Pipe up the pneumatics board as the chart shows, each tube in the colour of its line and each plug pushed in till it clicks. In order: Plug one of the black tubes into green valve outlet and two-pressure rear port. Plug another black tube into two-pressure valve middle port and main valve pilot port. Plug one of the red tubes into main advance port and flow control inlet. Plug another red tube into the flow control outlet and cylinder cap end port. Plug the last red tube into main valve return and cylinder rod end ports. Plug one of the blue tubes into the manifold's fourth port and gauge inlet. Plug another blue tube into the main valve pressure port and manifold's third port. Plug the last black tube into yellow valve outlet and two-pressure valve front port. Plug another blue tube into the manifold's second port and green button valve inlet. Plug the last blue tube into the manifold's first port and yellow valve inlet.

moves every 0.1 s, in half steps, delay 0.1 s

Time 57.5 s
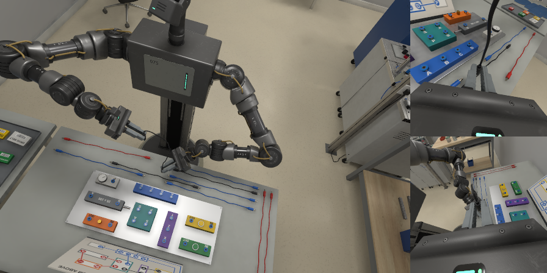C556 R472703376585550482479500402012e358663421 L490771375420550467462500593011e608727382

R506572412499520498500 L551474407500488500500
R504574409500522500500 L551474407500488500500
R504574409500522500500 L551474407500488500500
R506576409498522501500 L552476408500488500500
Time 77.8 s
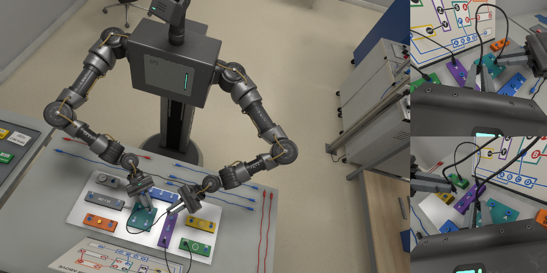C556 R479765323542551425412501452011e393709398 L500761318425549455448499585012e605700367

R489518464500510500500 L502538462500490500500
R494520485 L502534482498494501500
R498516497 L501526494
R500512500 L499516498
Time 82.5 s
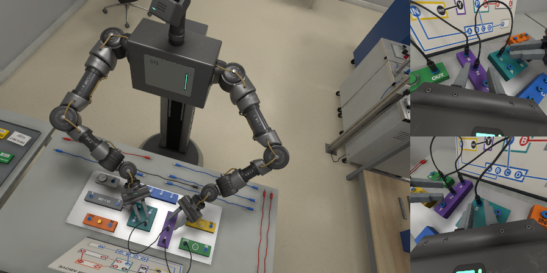C556 R472774324536554424410498456022e390712400 L505773318429550450442500582039e606706370

R451490597516486523500 L512482599500504500500e544498530
R446494603520482528500 L503484611501504502500e538504529
R446494603521482529500 L498486614501506502500e529510526
R444496604522482531500 L495486617500506500500
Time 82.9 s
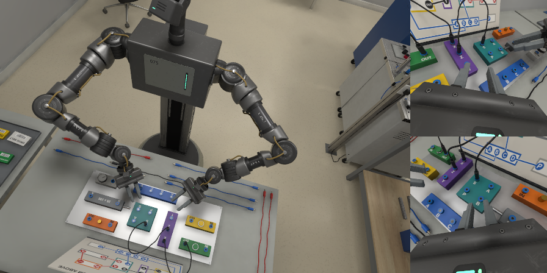C556 R462772345533569436417489445022e379701403 L506770340428550453445499583039e614706376

R445496606522480531500 L494486615498506501500
R444496607522480531500 L488490617498510501500
R443496605522482531500e498428494 L482498616500516500500
R439496600523482533500e503432490 L473506613500522500500
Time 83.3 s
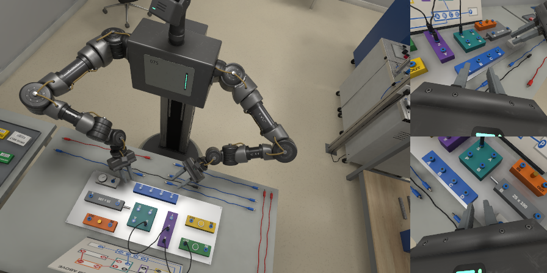C556 R452771364526582449427482434022e374691404 L505768362425550456449500586039e617711380

R434498594523482533500e504438492 L464514612500526500500
R423502585523482533500e498446501 L458520614500530500500
R412504576522482531500e485456510 L456522613500530500500
R400508567522482531500e475466520 L458520606500530500500
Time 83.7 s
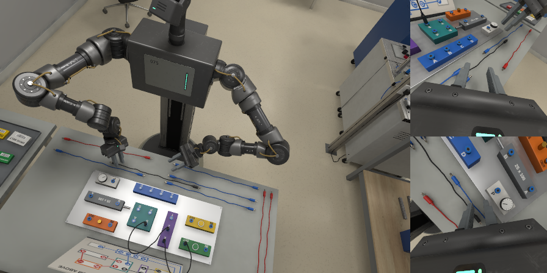C556 R438771383513593464441478422022e374679404 L497771385419550471467500594039e614720383

R393512560522482531500e470472527 L464518594500526500500
R391512554522482531500 L475514572500520500500
R391514554523482533500 L483510549500514500500
R394512554523482533500 L493504525
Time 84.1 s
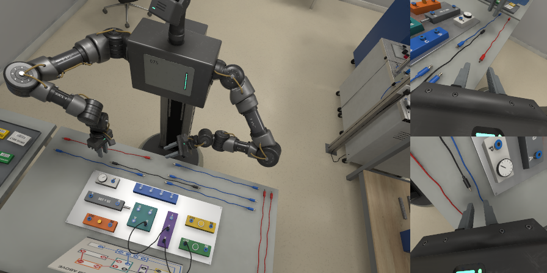C556 R413773396494598481458480411022e366673411 L490774403415550485483501599039e608731385

R390514556522482531500
R389512555522482531500 L500500500
R389510555522482531500e481500521
R391508554522482531500e488496514
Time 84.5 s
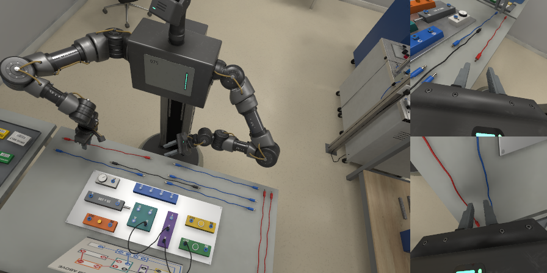C556 R391776408474596494474487404022e360673416 L490775404415550486484500599039e607731385

R394508551521482532500
R401506547519482530500
R411508544519484526500
R430504533514488520500
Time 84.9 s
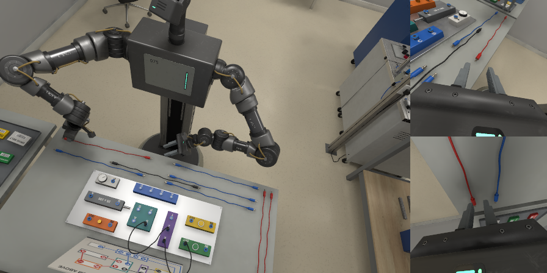C556 R370777418456590503488497401022e357675420 L490775404415550486484500599039e607731385

R454504521508492514500
R478500511
hold
R500498500
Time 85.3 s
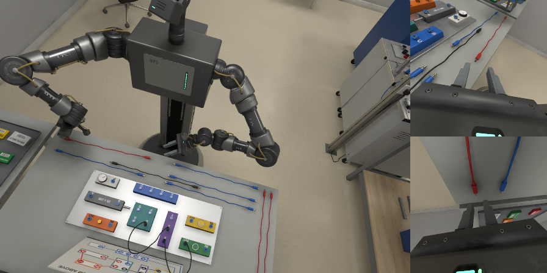C556 R364778421450587504492500400022e356676421 L490775404415550486484500599039e607731385

hold
hold
R503510500500504500500
R508522501500510500500
R512534503500514500500
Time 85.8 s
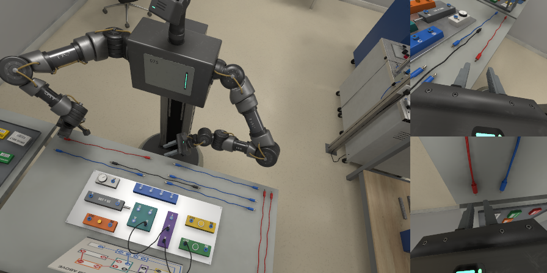C556 R364778421450587504491500400022e357676421 L490774404415550486484500599039e607731385

R515540504500514500500
R511538502500510500500
R506532501500506500500
R501522502
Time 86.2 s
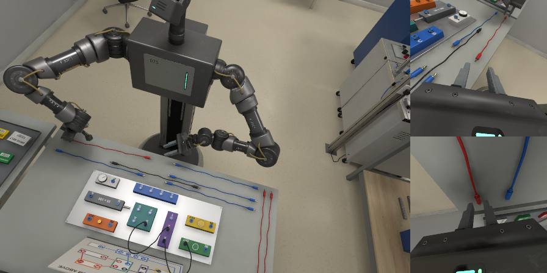C556 R367786421451586509482500402022e360683417 L490775404415550486484500599039e607731385

R500514500
hold
hold
hold
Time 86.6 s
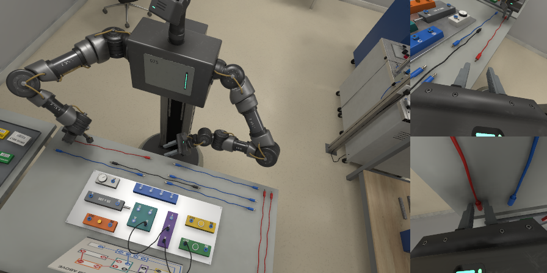C556 R367789421451586510481500402022e360686417 L490775404415550486484500599039e607731385

R501500502500500500478
hold
hold
hold
hold
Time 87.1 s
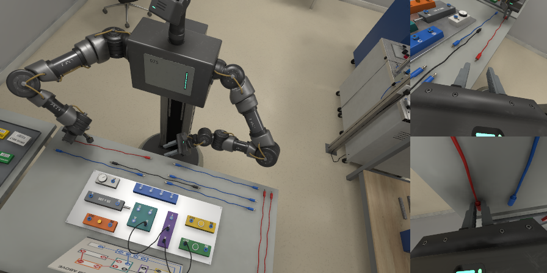C556 R367789421451586510481500402012e360686417 L490775404415550486484500599039e607731385

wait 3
R500490500
R503480500500500497500
R512466496500498493500e489464508
R524456495500498486500e482450520 Le497500492
R540450491500498476500
